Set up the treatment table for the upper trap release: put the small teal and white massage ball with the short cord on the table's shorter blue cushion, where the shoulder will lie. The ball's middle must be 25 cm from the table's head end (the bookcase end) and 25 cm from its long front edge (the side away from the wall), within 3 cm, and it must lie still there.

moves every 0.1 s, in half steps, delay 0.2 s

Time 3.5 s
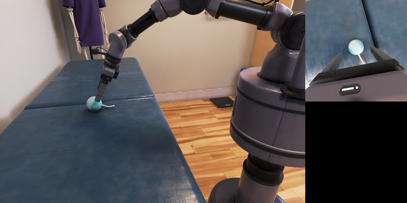C526 R434591451454589501485492599104e536494434

R472548501
R479534501
R489518502
hold
hold
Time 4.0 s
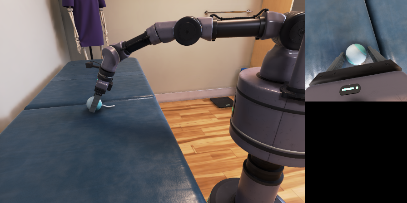C526 R427604451454589500485492599084e532519434

R500500500500500500478
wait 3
R500502500500500500492
hold
hold
R501476494
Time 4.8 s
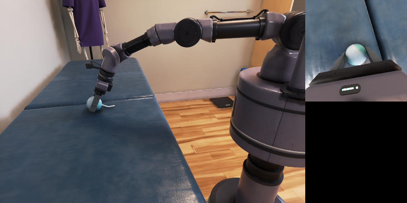C526 R427604451454589500485492599069e532520434

R504450488500498500500
R510438475500494500500
R514444465502494499500
R510466475501496497500
R504486491
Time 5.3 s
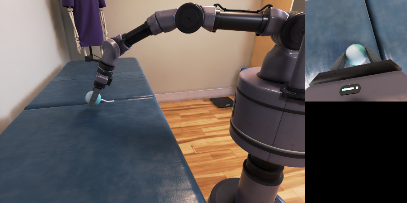C526 R428594447453588499483492598069e533508433

hold
hold
R510496475500496500500
R519494448500492500500
R528490424500488500500
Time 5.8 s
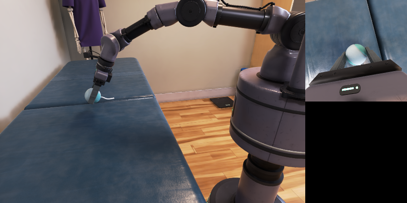C526 R429591444454589499481492598069e533503432

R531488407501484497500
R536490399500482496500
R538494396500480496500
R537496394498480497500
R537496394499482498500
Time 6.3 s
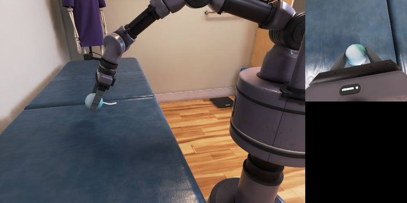C526 R437589421455589493468491594069e536489423

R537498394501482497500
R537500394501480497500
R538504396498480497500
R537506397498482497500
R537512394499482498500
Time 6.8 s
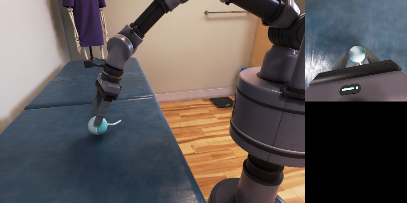C526 R448588392458590486452491587061e540480410

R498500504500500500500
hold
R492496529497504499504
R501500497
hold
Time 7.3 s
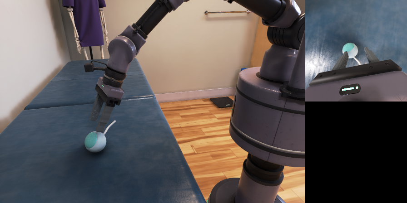C526 R451589385459590484448492585061e541479405

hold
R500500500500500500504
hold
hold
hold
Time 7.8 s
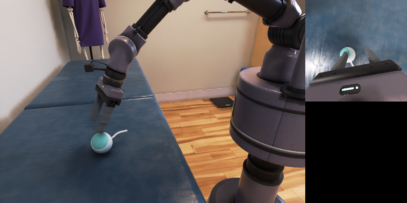C526 R451589385459590484448492585065e541479405

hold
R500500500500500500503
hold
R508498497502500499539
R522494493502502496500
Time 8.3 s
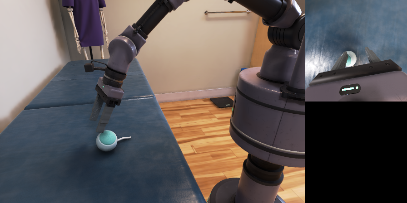C526 R451589385459590484448492585067e541479405

R536490487501506494500
R549490484502508492500
R548494482502506492500
R537502484502504492500
R522506491501504494500
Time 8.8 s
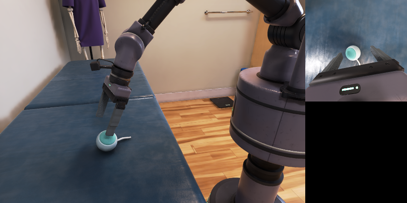C526 R460587382462592487451492587104e545473403

R510504496
hold
hold
R493528497
R487556494
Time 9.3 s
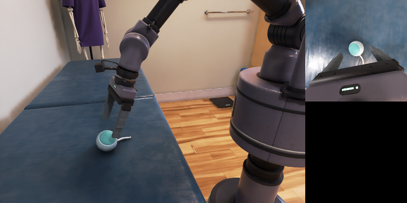C526 R464587380465593488453493588104e546471401

R481566493
R481560493500500500480
R484546493
R488532496
R493516500
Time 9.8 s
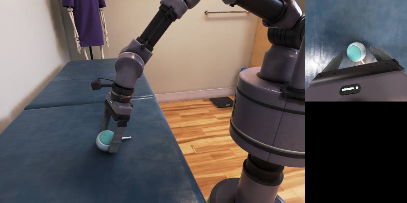C526 R460601378466593489453494588104e541482399

hold
hold
R500500500500500500478
hold
hold
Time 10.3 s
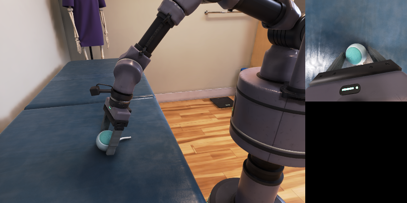C526 R459604378465593489453493588073e539486399

hold
R500500500500500500492
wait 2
R501476494
R503452489500498500500
R506442475500496500500
R506448465499494498500
R506468475
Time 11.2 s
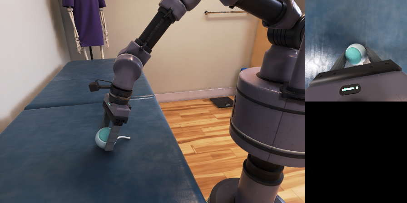C526 R459599377465593488453493588069e541482398

hold
hold
hold
R504496476500496500500
R510494451500492500500
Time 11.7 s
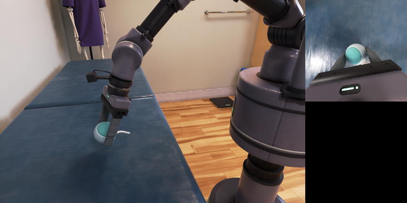C526 R460592372466593487450494587069e543478397

R516500428501490502500
R518510416498488501500
R515528422498486501500
R511544439498486501500
R509546461498490501500
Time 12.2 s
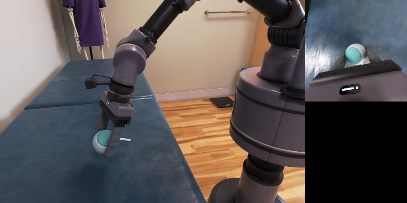C526 R463592358466593485444493583069e545479390

R504542481
R502530492500498500500
R501518497500498500500
R500508500
hold
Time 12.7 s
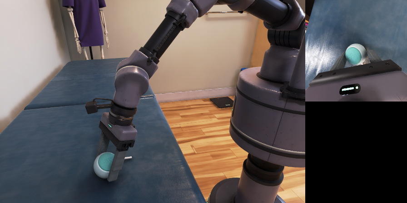C526 R465603348468593482438493578069e543488384

hold
R500500500500500500535
hold
hold
hold
hold
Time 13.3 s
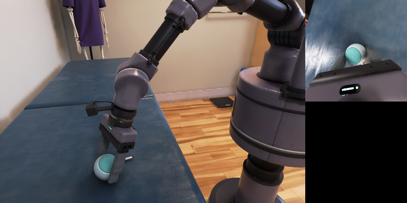C526 R465604348468593482438494578069e543488384

hold
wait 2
R505488504
R513464509
R521436511
R527414513
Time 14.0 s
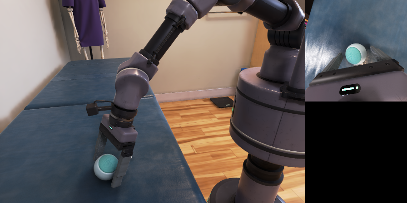C526 R466603349468593482438494578104e543487385

R530404517
R528400515
R525408513
R517424508
R510450505
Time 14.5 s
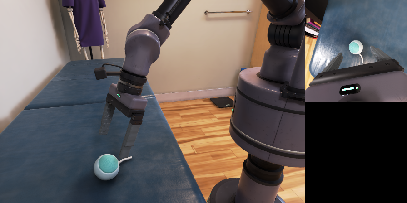C526 R472580352467592481438493578104e553468389

R504478502
hold
hold
hold
hold
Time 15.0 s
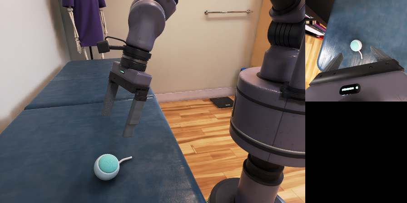C526 R475569354467593482438494578104e558461392

hold
hold
hold
hold
hold
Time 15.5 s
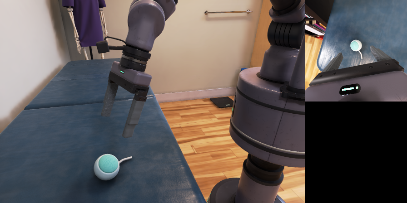C526 R475569354468593482438494578104e558461392

hold
hold
hold
hold
hold
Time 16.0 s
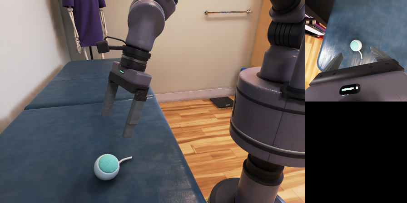C526 R475569354468593482438494578104e558461392

done
